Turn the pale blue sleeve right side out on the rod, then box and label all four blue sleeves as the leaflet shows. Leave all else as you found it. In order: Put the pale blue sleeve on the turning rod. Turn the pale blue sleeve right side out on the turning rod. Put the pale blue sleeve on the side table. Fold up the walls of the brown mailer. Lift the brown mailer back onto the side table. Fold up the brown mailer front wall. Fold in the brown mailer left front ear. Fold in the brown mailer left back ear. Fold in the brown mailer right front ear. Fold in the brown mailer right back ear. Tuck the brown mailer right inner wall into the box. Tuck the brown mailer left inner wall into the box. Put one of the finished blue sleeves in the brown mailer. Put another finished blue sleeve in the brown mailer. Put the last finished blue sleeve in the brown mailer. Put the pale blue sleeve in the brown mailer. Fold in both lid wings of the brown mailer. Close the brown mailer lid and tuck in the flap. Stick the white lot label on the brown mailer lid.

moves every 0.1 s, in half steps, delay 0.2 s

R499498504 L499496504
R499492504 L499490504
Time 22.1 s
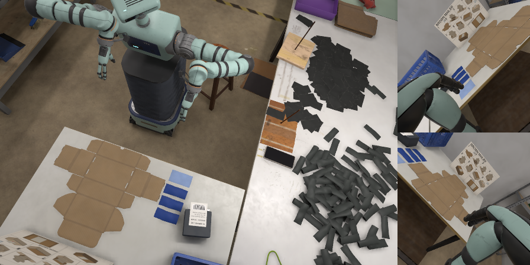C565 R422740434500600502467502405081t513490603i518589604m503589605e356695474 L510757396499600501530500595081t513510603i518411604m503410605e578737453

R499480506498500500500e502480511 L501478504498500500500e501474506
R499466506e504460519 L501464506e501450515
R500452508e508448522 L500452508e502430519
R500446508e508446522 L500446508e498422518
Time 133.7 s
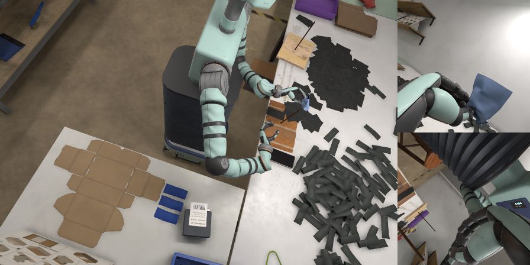C565 R618768384580500560440499580027t513520604i517559605m504559606e538725324 L649748410566513426426527439001t513467603i518454604m504452605e581777493

hold
Le516498503
Le546494514
Le570488519
Le578480519
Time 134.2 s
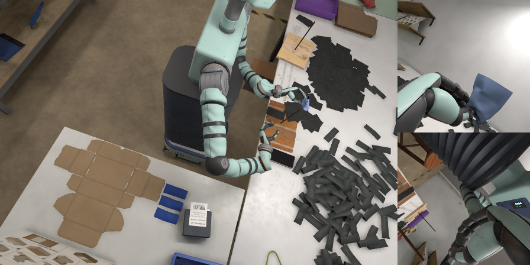C565 R618768384580500560440499580027t513520604i517559605m504559606e538725324 L649748410566513426426527439001t513467603i518454604m504452605e586777494

L499498504489498512500e544484503
L497498505473494531500e492498480
L495498505473494531500
L495498503486496516500
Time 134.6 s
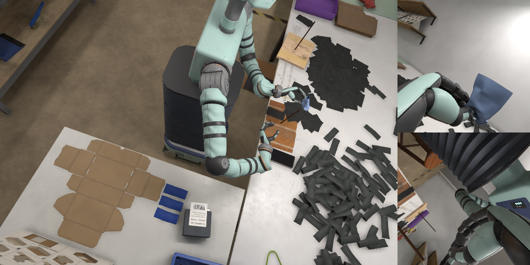C565 R618768384580500560440499580027t513520604i517559605m504559606e538725324 L649748411566513426425518436001t513467603i518454604m504452605e594774495

Le501498496
hold
hold
hold
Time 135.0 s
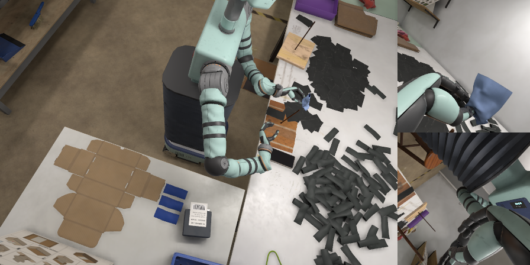C565 R618768384580500560440499580027t513520604i517559605m504559606e538725324 L649748411566513426425503433001t513467603i518454604m504452605e592774493

hold
R526496524e530510504
R558494547
R570490556
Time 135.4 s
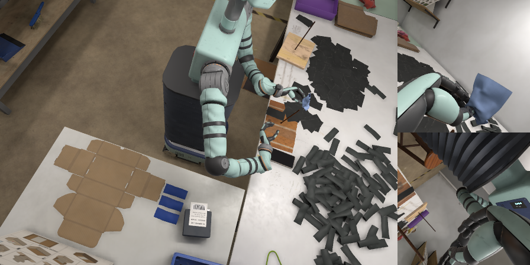C565 R618768384580500560440499580027t513520604i517559605m504559606e538725324 L649748411566513426425503434001t513467603i518454604m504452605e592774493

R566488553
R540492535
hold
hold
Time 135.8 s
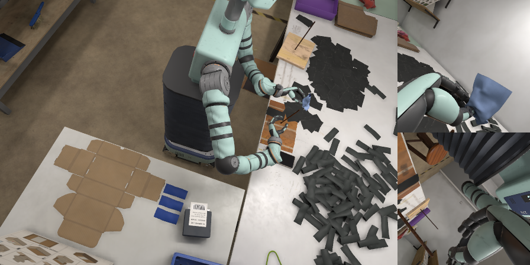C565 R633767395580500561439499580027t513520604i517559605m504559606e551731328 L649749411566513426425503433001t513467603i518454604m504452605e592775493

R498496502
hold
L501500504
L500508508
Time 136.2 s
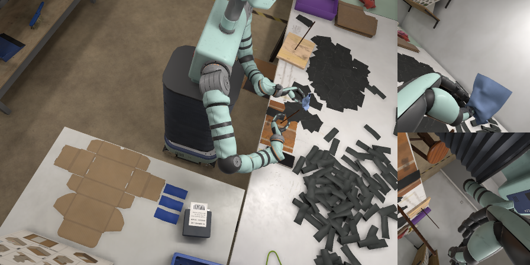C565 R633767396580500560440499580027t513520604i517559605m504559606e551731328 L649748411566513426425503434001t513467603i518454604m504452605e592775493

L499516514
L499520516
L499522516
L497522514
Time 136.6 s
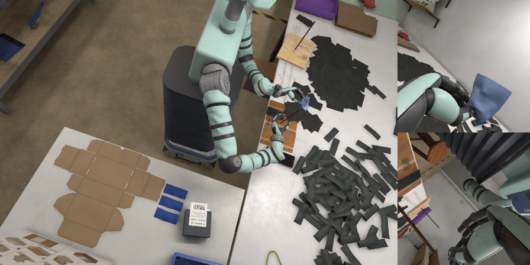C565 R633767396580500560440499580027t513520604i517559605m504559606e551731328 L649751412566513426425503434001t513467603i518454604m504452605e592776496

L497520514e485506515
L497518514e481506512
L498514512e484506509
L498512508e487506505
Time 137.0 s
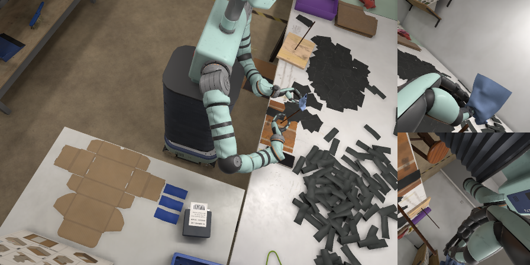C565 R633767396580500560440499580027t513520604i517559605m504559606e551731328 L649756415566513426425503434001t513467603i518454604m504452605e589777499

L499510504e489504502
L499506504
hold
hold
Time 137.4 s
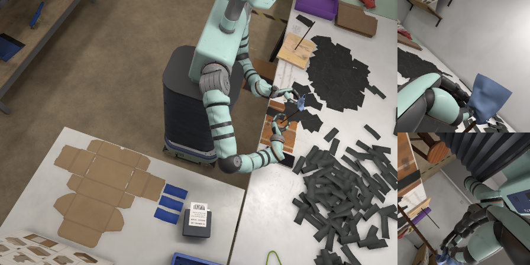C565 R633767396580500560440499580027t513520604i517559605m504559606e551731328 L649759416566513426425503434001t513467603i518454604m504452605e587778500

hold
L500488502
L502482502
L507486506
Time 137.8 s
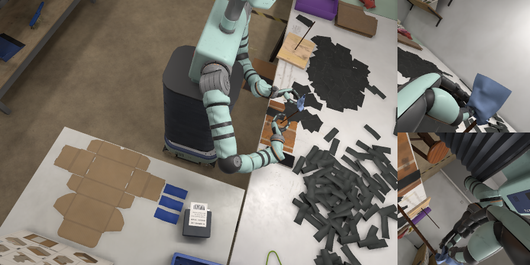C565 R633767396580500560440499580027t513520604i517559605m504559606e551731328 L649759416566513426425503434001t513467603i518454604m504452605e586778500

L510494508
L510500510
L505504507
L499508506
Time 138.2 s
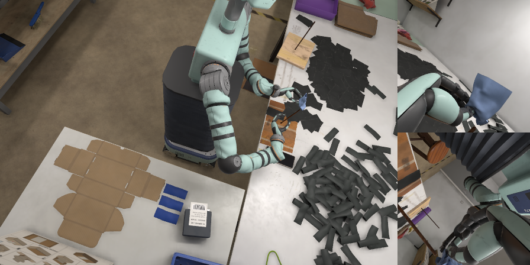C565 R633767396580500560440499580027t513520604i517559605m504559606e551731328 L651758417566513426425503434001t513467603i518454604m504452605e587778501

L497508503
L496506501
L494504499
hold
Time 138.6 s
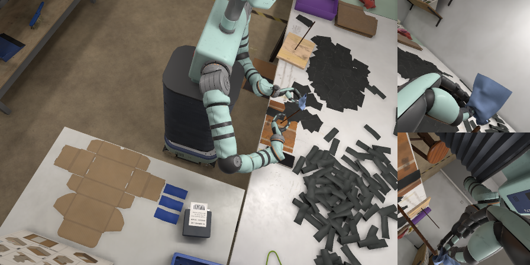C565 R633767396580500560440499580027t513520604i517559605m504559606e551731328 L651760418566513426425503434001t513467603i518454604m504452605e587778501

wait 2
L498498502
L496500501
L494504501
L496504501e490502500
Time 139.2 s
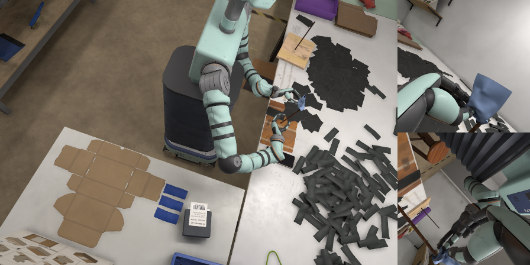C565 R633767396580500560440499580027t513520604i517559605m504559606e551731328 L650761417566513426425503434001t513467603i518454604m504452605e586778501

L498504502e490502500
L497504503e492502500
L497506503e492502500
L497506503e492502500
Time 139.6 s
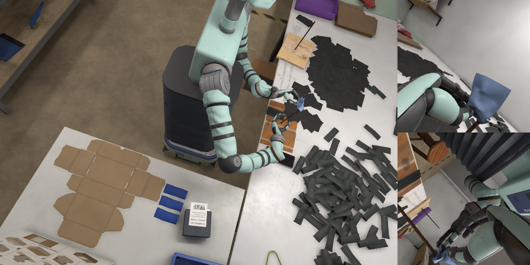C565 R633767396580500560440499580027t513520604i517559605m504559606e551731328 L649762417566513426425503434001t513467603i518454604m504452605e584778501

Le494500501
L498498502
hold
hold
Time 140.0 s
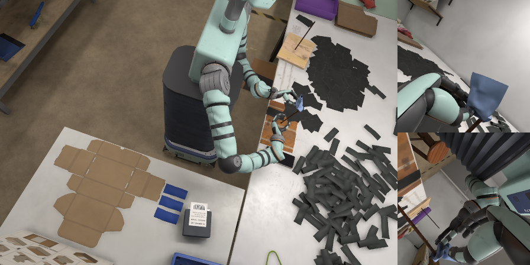C565 R633767396580500560440499580027t513520604i517559605m504559606e551731328 L649763417566513426425503434001t513467603i518454604m504452605e583779501

L498498500
L499500496
L499500494
L497500493e494500491
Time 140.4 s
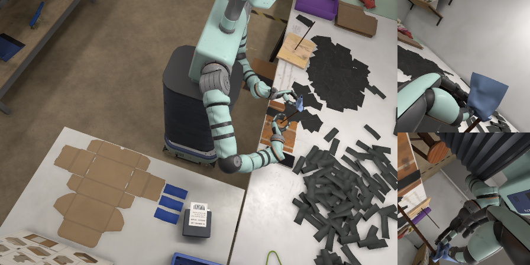C565 R633767396580500560440499580027t513520604i517559605m504559606e551731328 L649764417566513426425503433001t513467603i518454604m504452605e583779501

L497502495e490502492
L497502497e491502494
L497504497e493500494
L498506498e491500494
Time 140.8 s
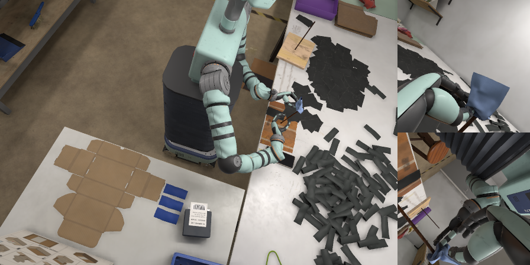C565 R633767396580500560440499580027t513520604i517559605m504559606e551731328 L649765415566513426425503434001t513467603i518454604m504452605e581779499

L498506500e491500496
L496502499e491500496
L498500500e495500497
hold
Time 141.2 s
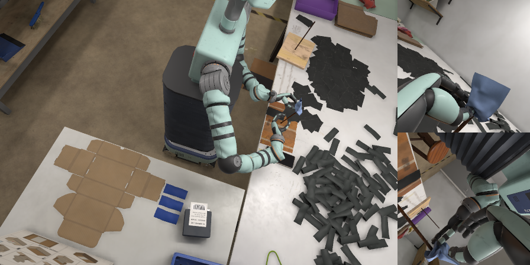C565 R633767396580500560440499580027t513520604i517559605m504559606e551731328 L648766414566513426425503434001t513467603i518454604m504452605e579779497

hold
hold
L497502503
L497506503e490502500
L497508503e486502497
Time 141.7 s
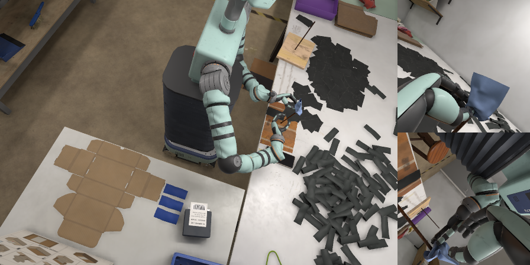C565 R633767396580500560440499580027t513520604i517559605m504559606e551731328 L648767414566513426425503434001t513467603i518454604m504452605e579779497

L498506502e488500498
Le495500497
hold
hold
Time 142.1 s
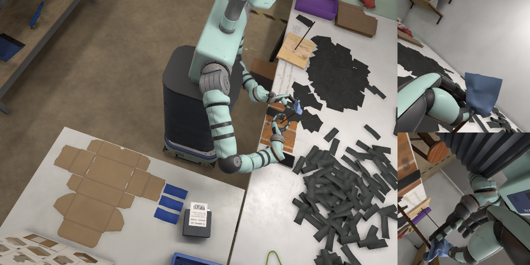C565 R633767396580500560440499580027t513520604i517559605m504559606e551731328 L648769414566513426425503434001t513467603i518454604m504452605e576779497

hold
L500502502
L500506502e490500498
L500508502e484500497
L498508502e487500495
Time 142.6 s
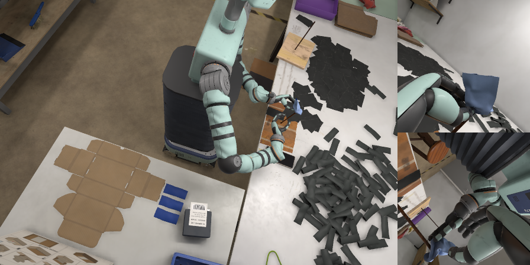C565 R633767396580500560440499580027t513520604i517559605m504559606e551731328 L648770414566513426425503434001t513467603i518454604m504452605e576779497

Le493500496
hold
hold
L499492504
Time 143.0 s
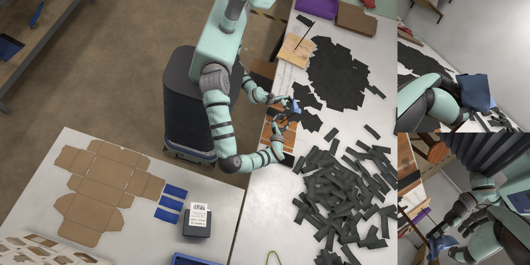C565 R633767396580500560440499580027t513520604i517559605m504559606e551731328 L648771413566513426425503434001t513467603i518454604m504452605e573779496

L499486504e509500504
L499484504e515500505
L499482504e516500503
L501484504e516500503
L501486504e516498503
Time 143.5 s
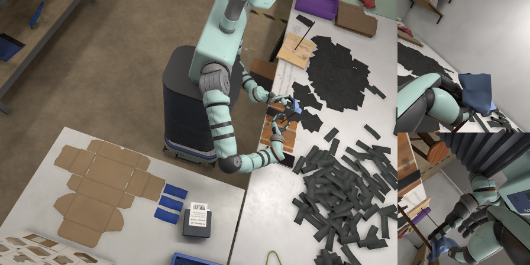C565 R633767396580500560440499580027t513520604i517559605m504559606e551731328 L648769414566513426425503434001t513467603i518454604m504452605e576779497

L500486502e514498503
L500486502e514498503
L499490504
L499494504
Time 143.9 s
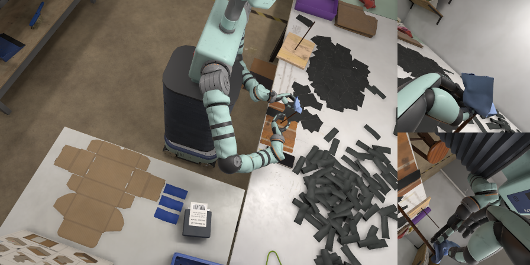C565 R633767396580500560440499580027t513520604i517559605m504559606e551731328 L649766414566513426425503434001t513467603i518454604m504452605e579779498

hold
hold
R503476503t500499500i500501500m500501499 L498486502
R508454502m500502499 L498478500e513498497
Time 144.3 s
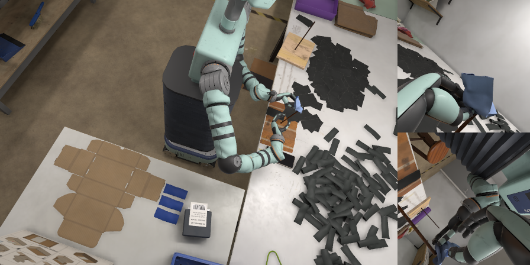C565 R633767396580500560440499580027t513520604i517559605m504559606e551731328 L649766414566513426425503434001t513467603i518454604m504452605e579779498

R510446502m500502500 L500484500
R512446502t500498500i500502500m500502500 L500492502
R514448503
R511450504m500501500
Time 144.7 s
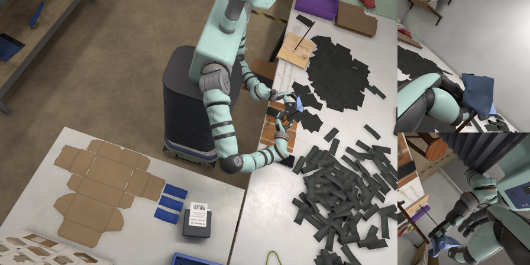C565 R635758396580500560440499580029t512519604i517560605m504560605e552727326 L649763414566513426425503434001t513467603i518454604m504452605e581779497

R507468504
R502486502
hold
hold
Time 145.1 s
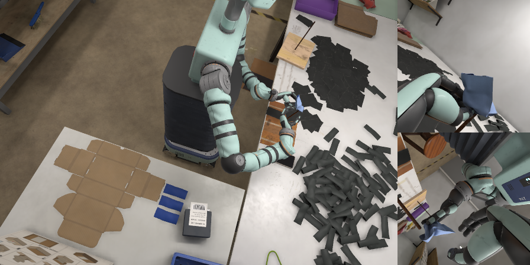C565 R638750396580500560440499580032t512517604i517562605m504561605e553723325 L649763414566513426425503434001t513467603i518454604m504452605e580779497

R498494520498500502500
R498492538495500505500t500499500i500501500m500501500
R499490545494500509500
R497490544494498509500t500498500m500501500
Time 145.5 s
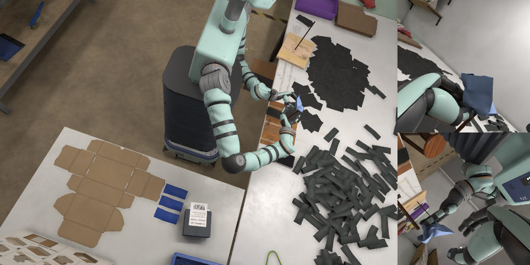C565 R637750400580502560440499580032t512517604i517562605m504562605e554722326 L649763414566513426425503434001t513467603i518454604m504452605e580779497

R495490542492498507500m500501500
R496492540492500507500i500501500
R501496533
R509498526499500504500
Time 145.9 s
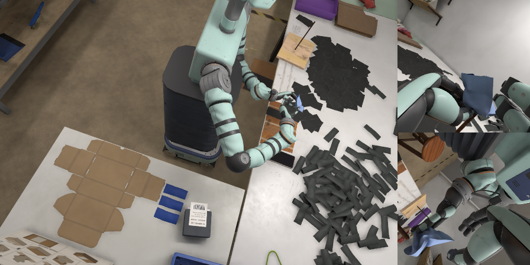C565 R637749409579510560440500580035t512516604i517563605m503563605e558720326 L649763414566513426425503434001t513467603i518454604m504452605e580779497

R512500519
R515502515
R516502514
R513502515
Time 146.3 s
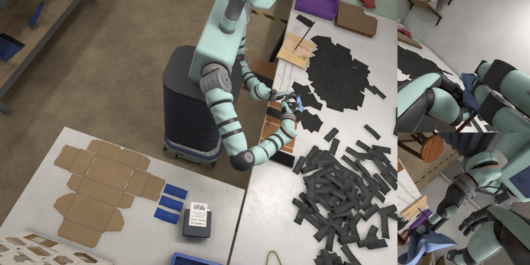C565 R640749413579512560440499580035t512515604i518563605m503563605e562721328 L649763414566513426425503434001t513467603i518454604m504452605e580779497

R515500515
R516500514
R508498510498500500500
hold
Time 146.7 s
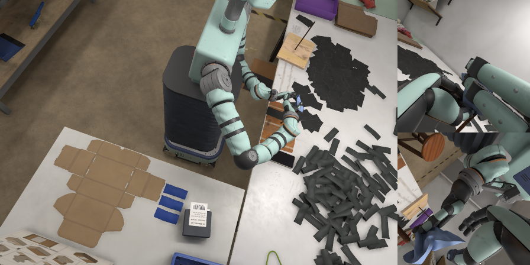C565 R643750415579512560439498580035t512515604i518563605m503563605e566723330 L649763414566513426425503434001t513467603i518454604m504452605e580779497

hold
hold
Rt501505500i500496500m500495500
hold
Rt500505500i500496500m500495500
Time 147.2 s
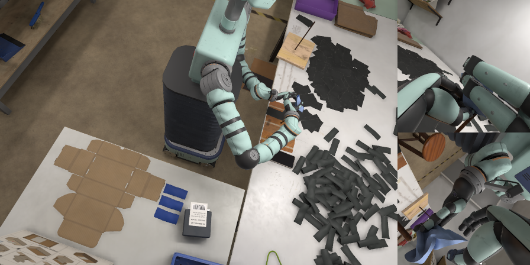C565 R644750416579512560439499580035t512516604i518563605m503563605e566722330 L649763414566513426425503434001t513467603i518454604m504452605e580779497

Rt500504500i500496500m500495500
Rt500504500i500496500m500495500
Rt500504500i500496500m500495500
Rt500504500i500496500m500495500
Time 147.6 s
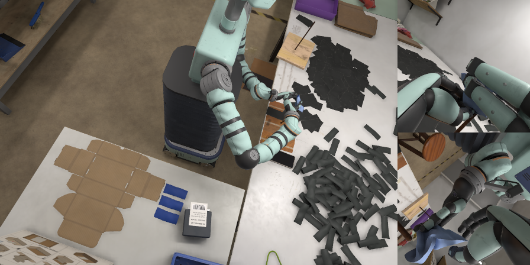C565 R644750416579512560440499580023t513521604i517558605m504556605e566722330 L649763414566513426425503434001t513467603i518454604m504452605e580779497

Rt500504500i500496500m500495500
Rt500504500i500496500m500495500
Rt500504500i500496500m500495500
Rt500504500i500496500m500495500
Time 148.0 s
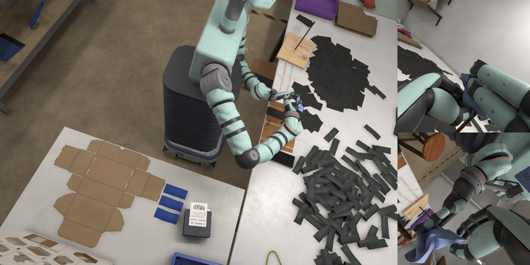C565 R644750416579512560440499580014t513526604i517553605m504551605e566722330 L649763414566513426425503434001t513467603i518454604m504452605e580779497

Rt500504500i500496500m500495500
Rt500505500i500496500m500495500
Rt500505500i500495500m500494500
Rt500505500i500495500m500495500
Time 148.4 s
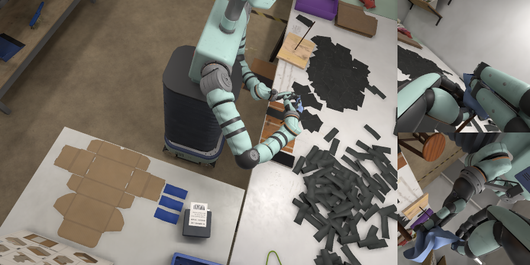C565 R644750416579512560440499580004t513530605i517549605m504545606e566722330 L649763414566513426425503434001t513467603i518454604m504452605e580779497

Rt500505500i500495500
Rt500506500i500494499
Rt500507499i500493498m500498499
Rt500507497i500494498m500497498
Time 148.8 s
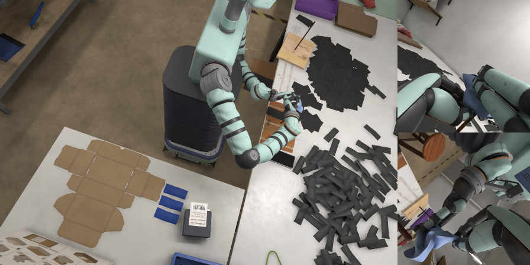C565 R644750416579512560440499580000t513534606i518545606m503539606e566722330 L649763414566513426425503434001t513467603i518454604m504452605e580779497

Rt501513496i499490497m500496498
Rt501514495
hold
hold
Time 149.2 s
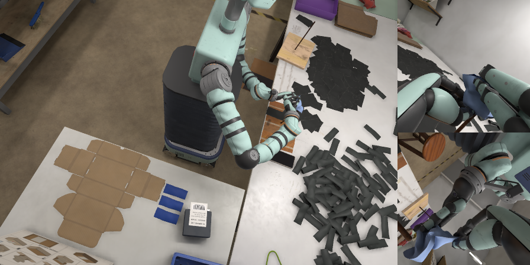C565 R644750416579512560440499580000t513535606i519544606m503536605e566722330 L649763414566513426425503434001t513467603i518454604m504452605e580779497

Li500501500
Lt500502501i500498501m500498500
Lt500506501i500494501m500496500
Lt500507501i500493501m500495500
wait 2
Lt500505500i500496500m500496500
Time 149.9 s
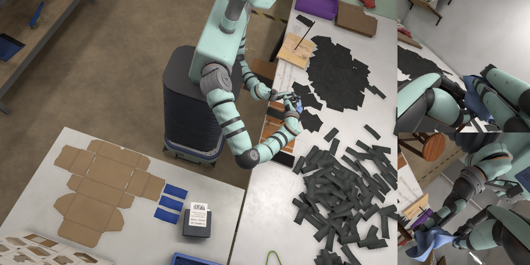C565 R644750416579512560440499580000t513535606i519544606m503536605e566722330 L649763414566513426425503434012t513473604i518449605m504448605e580779497

Lt500508500i500492500m500493500
hold
hold
hold
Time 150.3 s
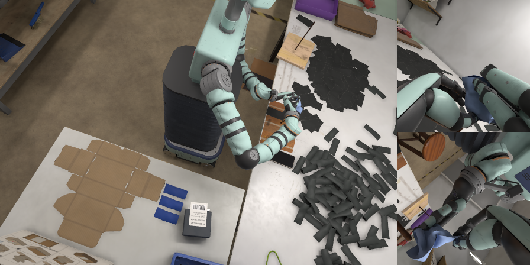C565 R644750416579512560440499580000t513535605i519544606m503536605e566722330 L649763414566513426425503434026t513480604i518441605m504441605e580779497

hold
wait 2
R505490497 L494500507t500503500i500498500m500497500
R508484490 L491502512i500497500e507500516
R511482486 L489502514t500505500i500496500m500495500e508502518
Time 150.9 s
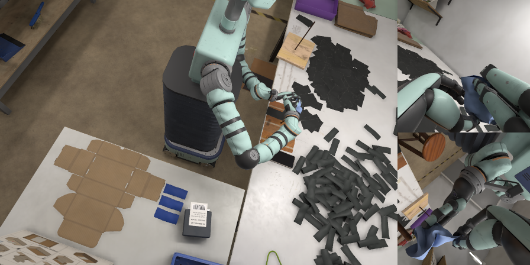C565 R644750416579512560439499580000t513535605i519544606m503536605e566722330 L649763414566513426425503434030t513482604i518439605m504440605e580779497

R511484486 L491500512i500497500e499502512
R510486482 L494500509
R509484477
R507486475
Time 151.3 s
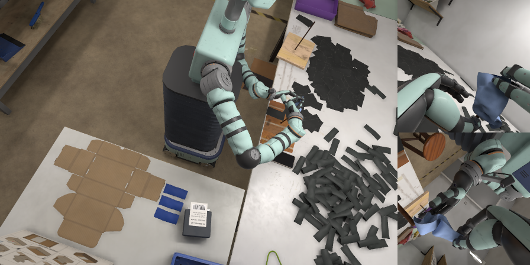C565 R647747411579512560439499580000t513535605i519544606m503536605e567720330 L647764416566513426425503434039t512486604i518435605m504434605e580779500

R507486477e499486496
R505490487e500488498
R500494498
hold
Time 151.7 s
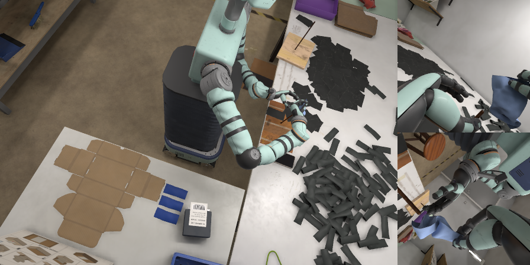C565 R649745406579512560439499580000t513535605i519544606m503536605e566717329 L647764416566513426425503434040t512487604i518435605m504434605e580779500

hold
hold
hold
hold
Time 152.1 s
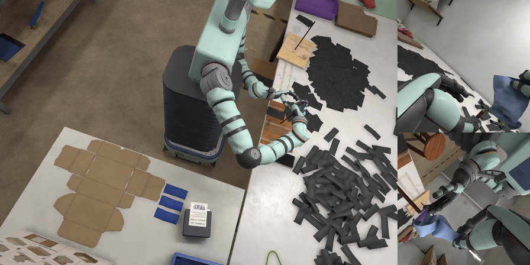C565 R649744406579512560440499580000t513535605i519544606m503536605e566717329 L647764416566513426425503434040t512487604i518435605m504434605e580779500

hold
R506494501512502509500 L497486503t500499500m500501500
R513492499525504518500 L495476503i500501500
R513494497528504520500 L495472503t500496500i500503500
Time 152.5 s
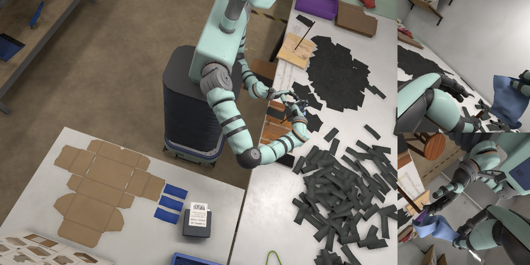C565 R649744406579512560440495580000t513535605i519544606m503536605e566718329 L647763417566513426425503434040t512487604i518435605m504434605e580779500

R513494497528504520500 L495472503t500499500i500501500m500501500
R513492497528504522500 L495472505t500497500i500502500
R513492499528506522500 L492472507t500500501i499500500m500502500
R512490501528506520500 L493472505i499500500e511500498
